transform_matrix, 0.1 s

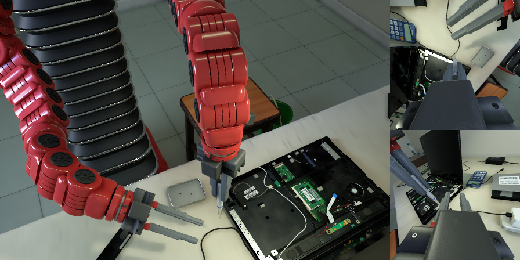R 751 69 128, 57 76 -33, 66 -66 -37, 24. L 713 146 157, 8 0 -100, -86 -50 -7, 10. Camera 1018 -49 763, -60 27 -75, 43 91 -1
right matrix: 0.496 0.656 0.569 0.751 0.000 -0.655 0.755 0.069 0.868 -0.375 -0.325 0.128; gripper: 0.024
left matrix: 0.501 -0.862 0.076 0.713 -0.865 -0.502 0.004 0.146 0.035 -0.068 -0.997 0.157; gripper: 0.010

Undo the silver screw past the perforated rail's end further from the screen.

right matrix: 0.602 0.468 0.647 0.762 -0.286 -0.630 0.722 0.088 0.746 -0.619 -0.246 0.128
left matrix: -0.033 -0.999 0.027 0.702 -0.999 0.032 -0.016 0.173 0.015 -0.028 -0.999 0.151; gripper: 0.000
